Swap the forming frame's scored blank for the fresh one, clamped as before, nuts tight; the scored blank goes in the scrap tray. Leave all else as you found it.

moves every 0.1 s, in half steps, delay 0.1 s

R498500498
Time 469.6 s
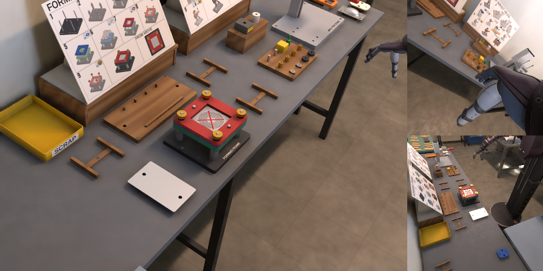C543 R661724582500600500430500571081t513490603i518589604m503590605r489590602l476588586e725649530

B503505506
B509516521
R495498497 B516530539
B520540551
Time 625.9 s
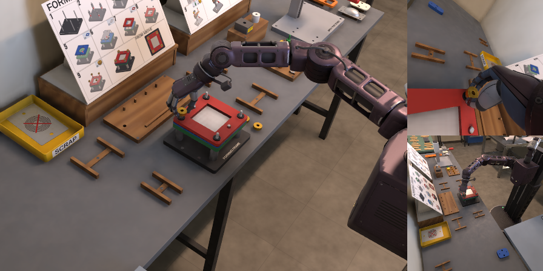C543 R507739524500600500404500471020t513523604i520556605m506557605r491536547l482535543e594687526

R501506496500570500500e507440495
R501502496500588500500
R502502498498592500500
R502502498498596498500t503517495r500501500e466448446
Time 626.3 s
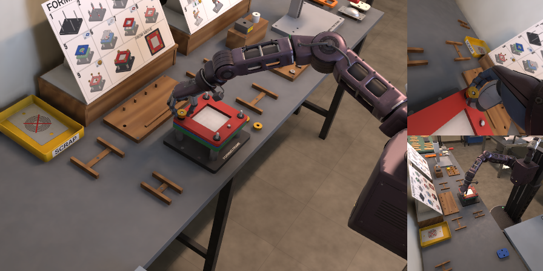C543 R507740524500600500401500516020t512523604i520556605m506556605r491536547l482535543e594678524

R500502498500602498500e468488456
R500502498502606500500e461526465
R500500498502608500500e455552464
R500502498500590500500
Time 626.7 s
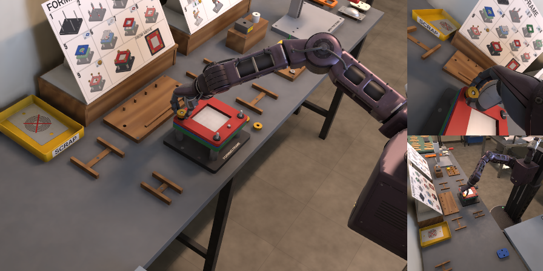C543 R507740524500600500442500581020t513523604i520556605m506556605r491536547l482535543e586676514

R502502498500552500500
hold
hold
Rt500501500i500504500m500504500l501500500
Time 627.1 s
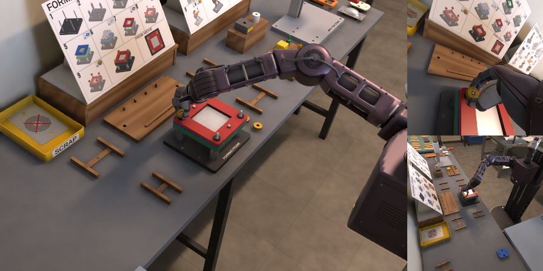C543 R507740524499600500461500592020t512523604i520556605m505556604r491536547l482535543e583679510

Rt499500500i500506501m501505500
Ri500508501m501507502
Rt500501500i499508501m502508502
Ri500508501m501507501
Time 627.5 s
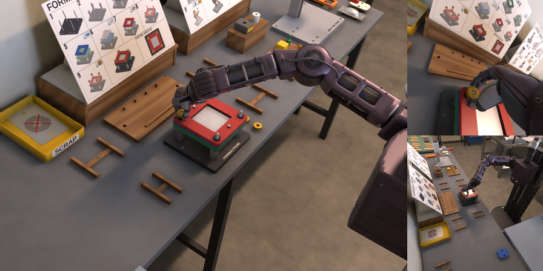C543 R507740524500600500461500592028t512522605i520563606m506562606r491536547l482535543e582679510

Ri501508500m500505500
Ri502508500m500505500
Ri502507500m500505500
Ri501507499m500505499
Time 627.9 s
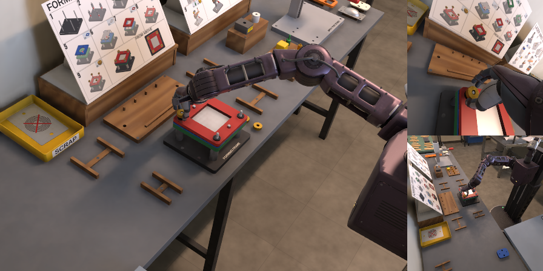C543 R507740524500600500461500592038t512522605i521574607m507571606r491536547l482535543e582679510

Ri501505499m500505499
Ri500505499m500505499
Rm500506499
Rm500506499
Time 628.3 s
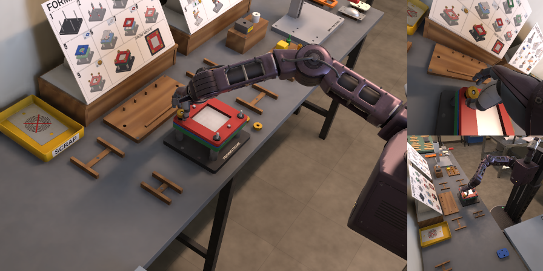C543 R507740524500600500461500592045t512522605i522580605m507577605r491536547l482535543e582679510

R492500499500494500500
R478500499500480500500
R468500504500468500500
R468500517500462500500
